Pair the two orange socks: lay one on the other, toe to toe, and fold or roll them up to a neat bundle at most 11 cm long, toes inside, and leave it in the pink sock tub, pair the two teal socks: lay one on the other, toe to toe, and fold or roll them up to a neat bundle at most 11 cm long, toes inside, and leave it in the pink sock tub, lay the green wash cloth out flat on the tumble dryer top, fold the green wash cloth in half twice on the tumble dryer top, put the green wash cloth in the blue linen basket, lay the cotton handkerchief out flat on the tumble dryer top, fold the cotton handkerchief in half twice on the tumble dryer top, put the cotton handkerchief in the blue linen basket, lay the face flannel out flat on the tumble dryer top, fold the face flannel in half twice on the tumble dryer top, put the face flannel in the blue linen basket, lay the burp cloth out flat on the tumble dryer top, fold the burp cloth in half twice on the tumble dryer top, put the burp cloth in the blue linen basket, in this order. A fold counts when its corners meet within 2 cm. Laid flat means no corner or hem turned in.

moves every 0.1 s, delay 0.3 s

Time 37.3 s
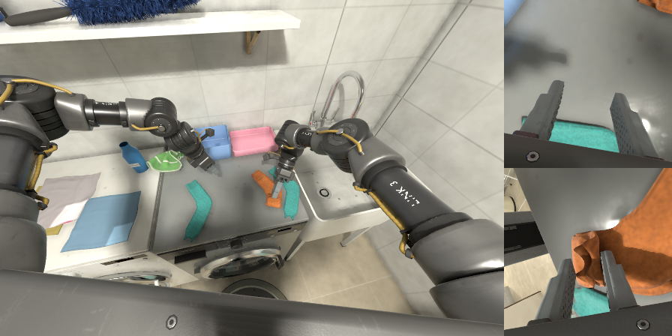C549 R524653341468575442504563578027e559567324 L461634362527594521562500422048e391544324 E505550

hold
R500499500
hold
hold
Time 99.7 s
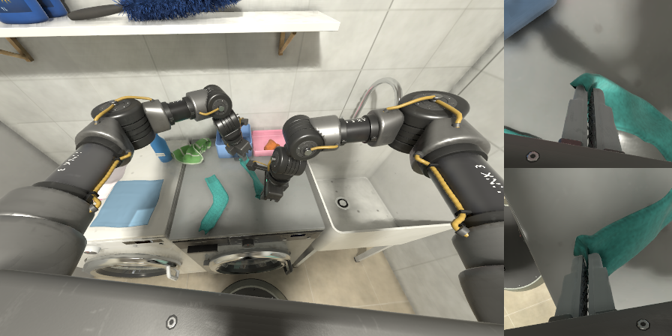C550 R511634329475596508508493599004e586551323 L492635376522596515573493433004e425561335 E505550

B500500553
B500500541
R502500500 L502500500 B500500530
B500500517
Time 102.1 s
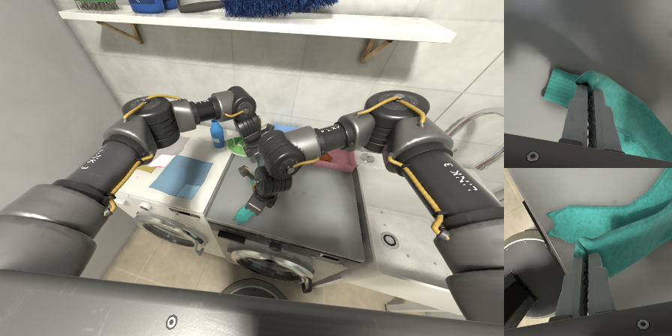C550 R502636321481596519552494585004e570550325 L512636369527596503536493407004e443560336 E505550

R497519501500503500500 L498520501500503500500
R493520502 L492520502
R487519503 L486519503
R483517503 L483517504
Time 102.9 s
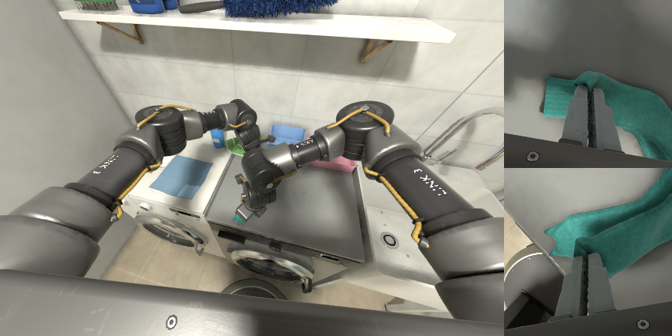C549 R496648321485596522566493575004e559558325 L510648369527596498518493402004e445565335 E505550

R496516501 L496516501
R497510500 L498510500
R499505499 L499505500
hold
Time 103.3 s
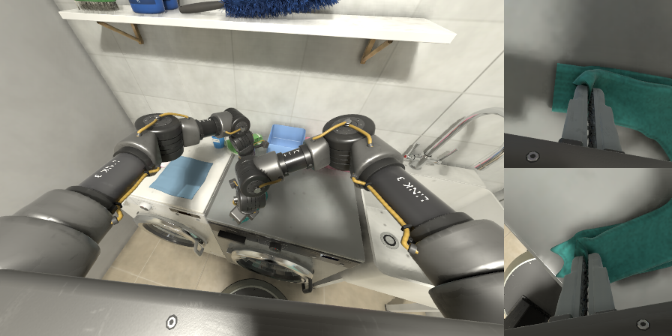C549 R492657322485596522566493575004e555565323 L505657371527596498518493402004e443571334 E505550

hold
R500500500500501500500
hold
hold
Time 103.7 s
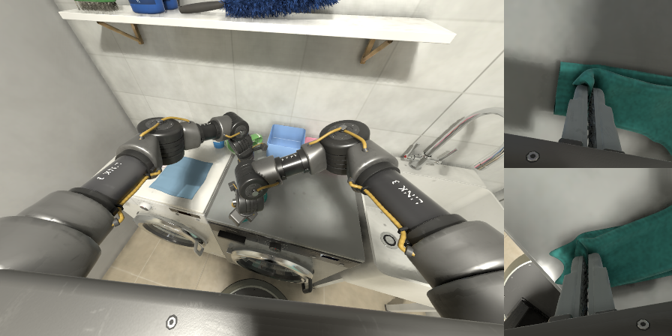C549 R491660322485596522566493575004e555568323 L505660371527596498518493402004e443572334 E505550

R499499499500500500514 L500500501500501500514
R499500498500500500516 L500500502500501500516
R498500498 L500500503500500500500
R498500497500500500507 L499500504500500500511
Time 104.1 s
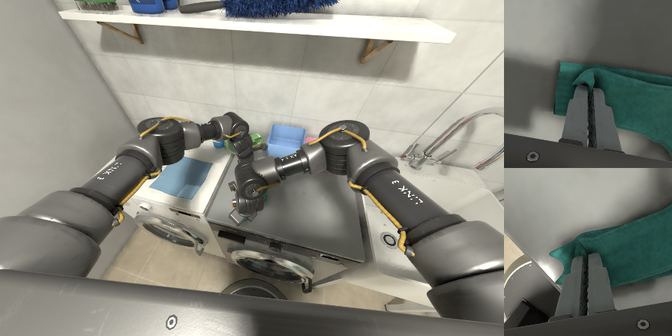C549 R491660322485596522567493574004e554568323 L505660371527596498518493402004e443572334 E505550

R497500497 L499500504
R497500496500500500507 L499500504500500500507
R497500496 L499500504
R497500497500500500507 L499500504500500500507
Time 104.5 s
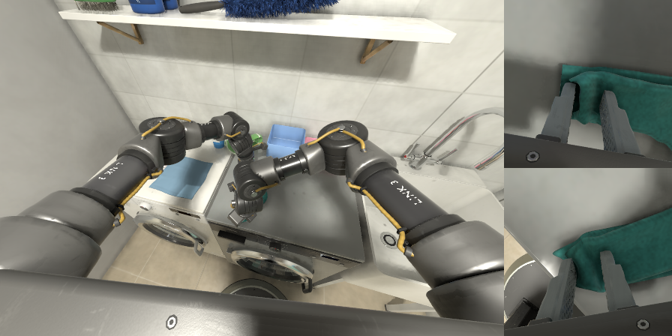C549 R490659321485596522567493574027e553568323 L504660372527596498517493402027e444572334 E505550

R497500497 L499500504
R497500497500500500507 L500499504500500500507
R497500496 L500499505
R497500496 L499500505
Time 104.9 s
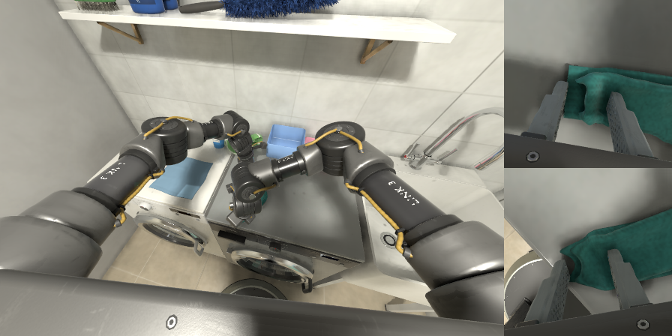C549 R489660320485596522567493574041e552568323 L504660374527596498517493402041e446572334 E505550

L499500503
hold
R500500499
hold
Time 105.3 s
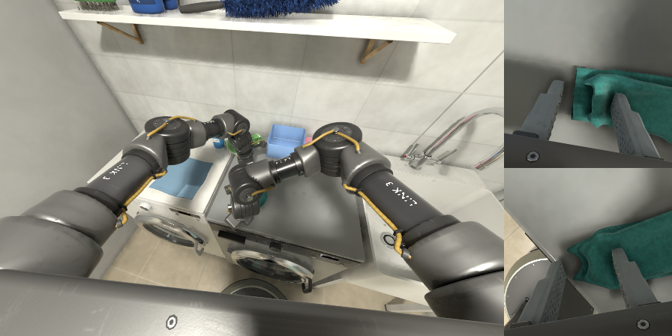C549 R488660319485596522567493574048e550569322 L504660376527596498517493402048e448572333 E505550

L500499500
R501498501501500499500 L500496500
R501496502 L500490500
R502495502502501498500 L498481500
R502496501503501497500 L496475500
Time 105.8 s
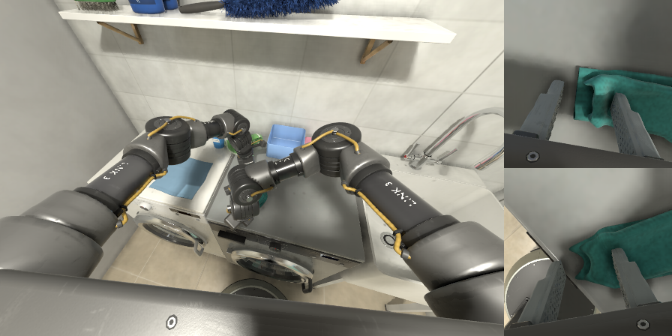C549 R487660318485596522567493574048e550569322 L504660376527596498517493402048e448572333 E505550

L489476500502499499500e475483505
L480480499
R500501501 L472484498502499499500
R500502501 L471487498502500499500
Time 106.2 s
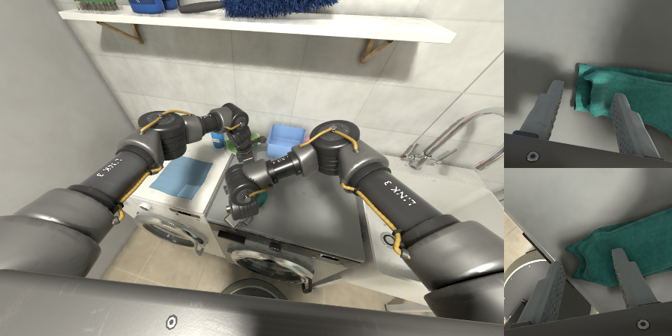C550 R488658319488596525567489573048e548567322 L503653376527596498517493402048e445567335 E505550

R500503500 L470490498501500499500
L470491498501500499500
R500502499 L469491498501500499500
R500502500 L469490498501500499500
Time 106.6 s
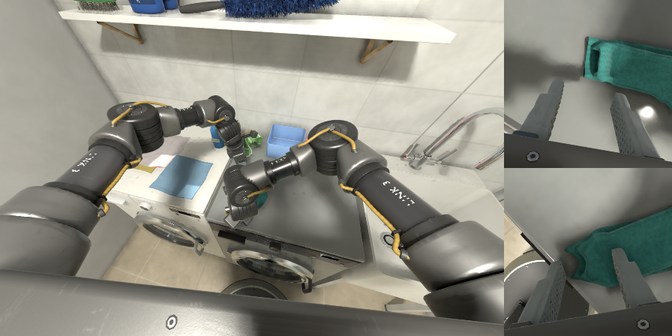C549 R488658319489596526567488573048e548567322 L493645376528596502518497402048e429563335 E505550

R500503500 L469491498501499499500
R501503500 L469491498
L471492498501500500500
R500502500 L473492498
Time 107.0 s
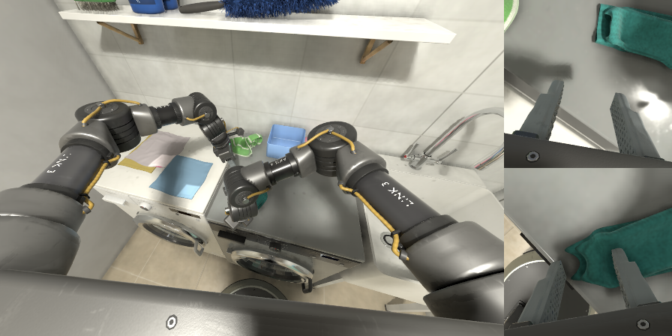C549 R488659319489596526567489573048e547568322 L480641375529596504518498402048e415561333 E505550

R500502500 L479494498501500499500
L486496499
L494499500
hold
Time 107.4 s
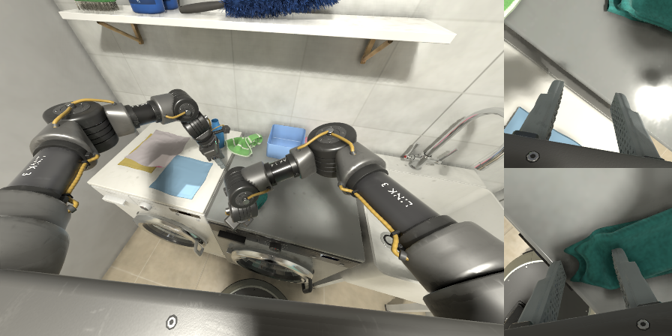C549 R488660319489596526567488573048e548569322 L468638374530595505519500402048e403559330 E505550

hold
hold
R501501500501500500497
R501501501
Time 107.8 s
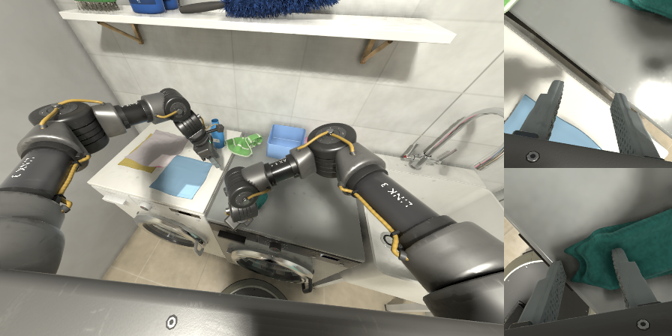C549 R488661319489596526567489573048e548569322 L464637374531595506519500402048e400559328 E505550

R502501502
R503501503500500499497
R503501504
R503501503500500500497
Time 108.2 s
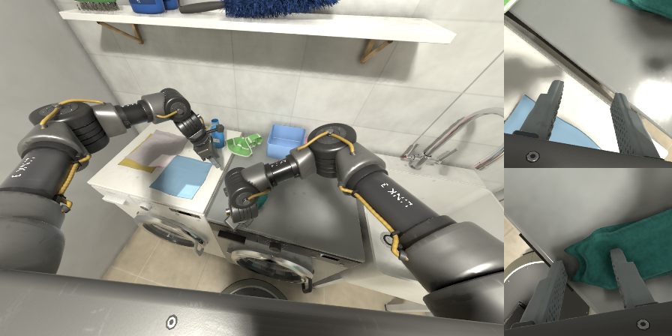C549 R488661319488596526567488573045e548569322 L464637374531595506519500402048e400559329 E505550

R503501504 L500500500
R503501503500501500497
R503501503
R502500503501500499497
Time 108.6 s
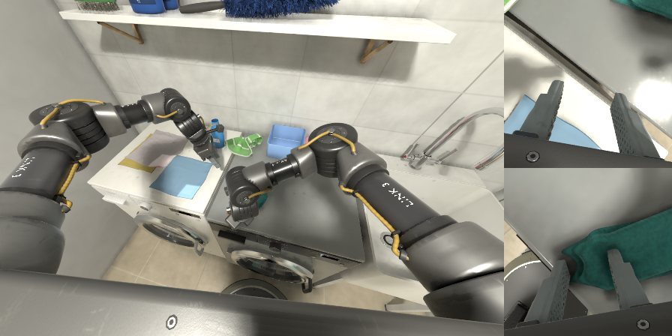C549 R489661320488596526567489573040e549569322 L464637374531595506519500402048e400559329 E505550

R502500503
R501500502500500500497
R502500502500500500500
R502500502500500500497
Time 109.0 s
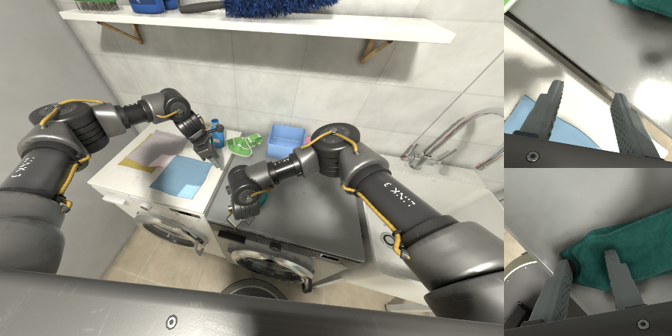C549 R490661321489596526568489573034e550569322 L464637374531595506519500402048e400559328 E505550

R502500502
R501500501500500500497
R501500501
R502500502500500500497
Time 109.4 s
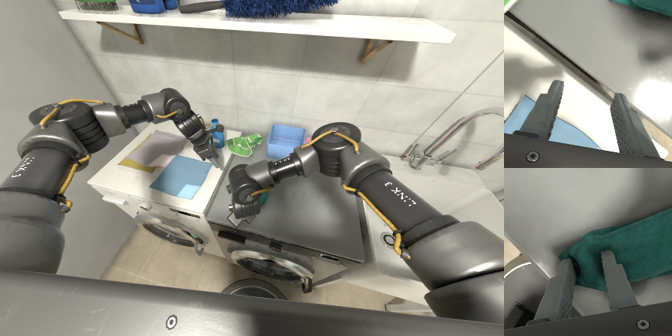C549 R490661322489596526567488573028e550569322 L464637374531595506519500402048e400559328 E505550

hold
R501500501500500500497
hold
R500500500500500500497
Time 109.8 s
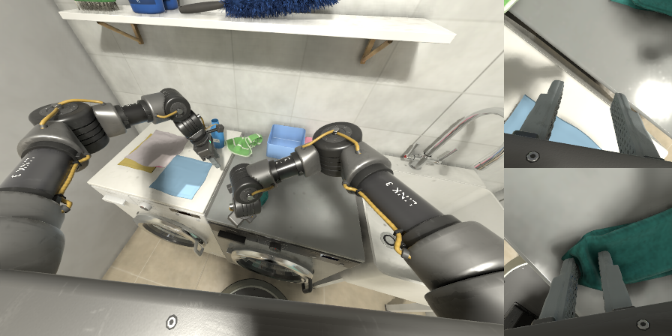C549 R491661323489596526567488573022e551569322 L464637374531595506519500402048e400559328 E505550

hold
R500500500500500500497
hold
R500500500500500500497
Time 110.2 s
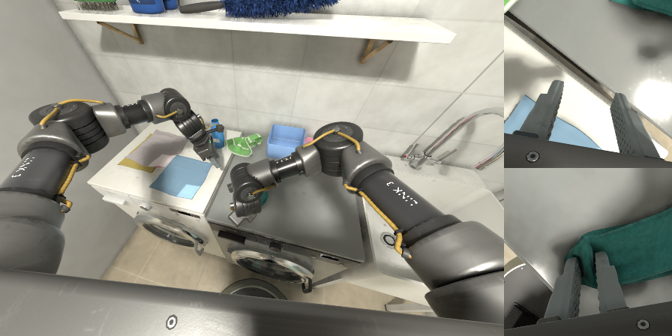C549 R491661323489596526567488573016e551569322 L464637374531595506519500402048e400559328 E505550

hold
R500500499500500500497
hold
R500501500500500500497
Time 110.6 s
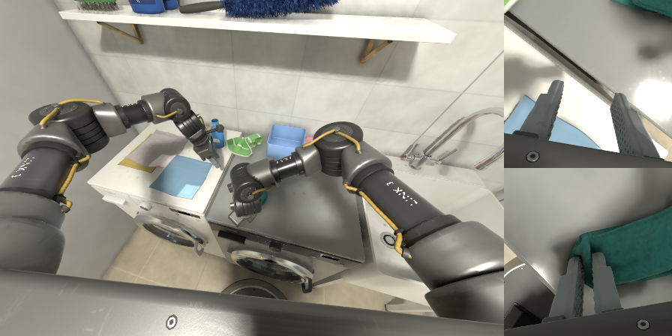C549 R491661323489596526567488573011e551568322 L464637374531595506519500402048e400559328 E505550

hold
hold
hold
hold
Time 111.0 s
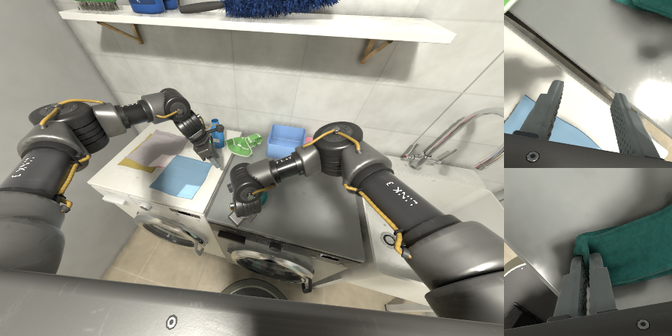C549 R491661323489596526567488573005e551569322 L464637374531595506519500402048e400559328 E505550

R500500500500500501507
hold
hold
R501500500500500500507
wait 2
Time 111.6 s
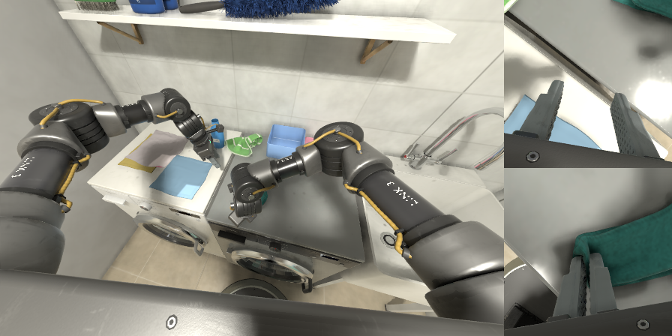C549 R491661323488596526568488573006e552569323 L464637374531595506519500402048e400559328 E505550

R500501500
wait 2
R500500500
hold
R500497500499499501500
R501493501498499502500
R502488502495498504500
R504484504493498506500
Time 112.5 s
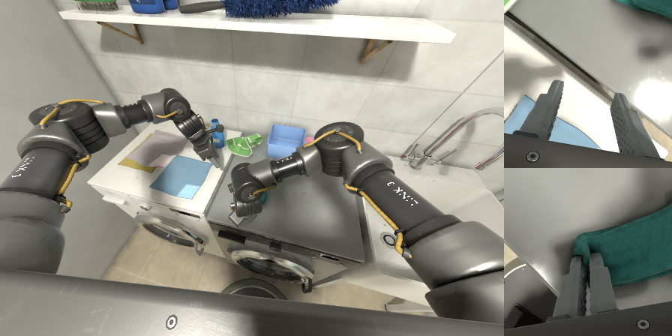C549 R491661323489596526568488573006e552569323 L464637374531595506519500402048e400559328 E505550

R505483505491497508500
R506485506489496509500
R507487508487495511500
R508488510487495512500
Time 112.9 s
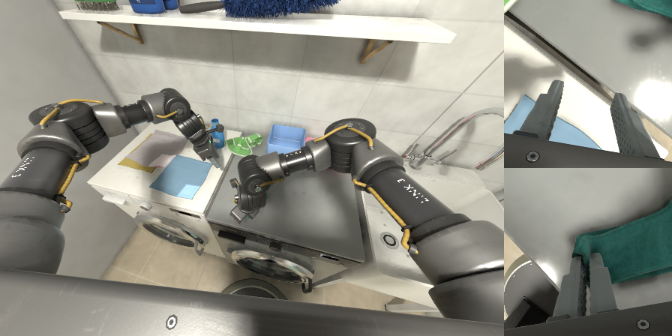C549 R492656324483597520566496575006e559566324 L464637374531595506519500402048e400559328 E505550

R509492510487496512500
R510496511487496511500
R511499513487496510500
R512501514487496510500
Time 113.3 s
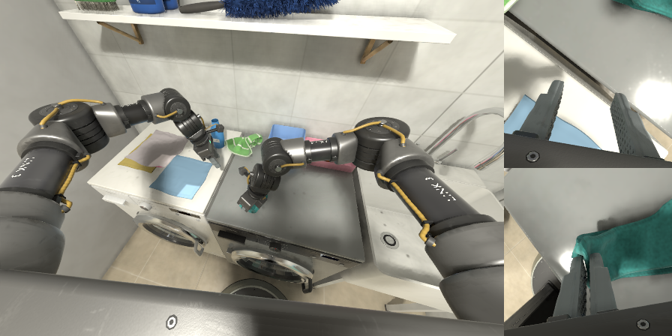C549 R495650327468595502560519578006e575566324 L464637374531595506519500402048e400559328 E505550

R512504514488496509500
R512506513488496509500
R510509511489497508500
R508511510491497507500
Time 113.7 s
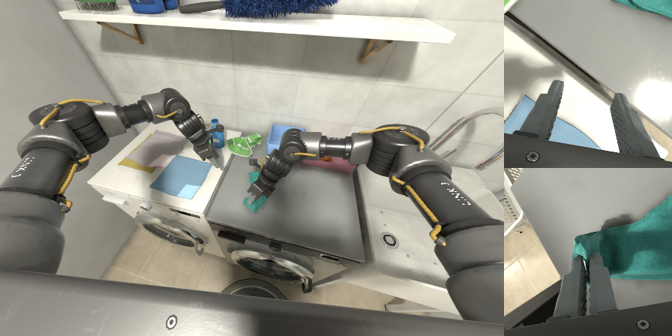C549 R499649332455587482551542575006e585569322 L464637374531595506519500402048e400559328 E505550

R505510507494498504500
R503508503496499502500
R501504501498500501500
hold
